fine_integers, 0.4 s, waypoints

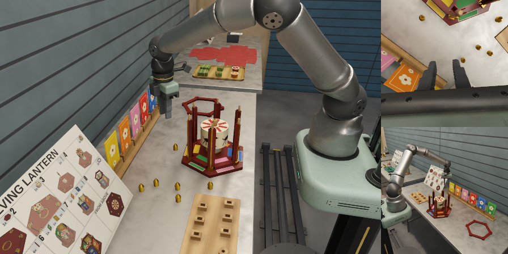R 587 8 1049, 0 -1 -100, -74 68 0, 28. Base. Camera 322 841 1514, 18 -84 -52, -98 -21 0
58722,760,104866,12643,-28703,65,2785,0,0,0

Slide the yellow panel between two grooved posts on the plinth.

68383,5768,103945,18627,-25263,21,2785,2,-6,0
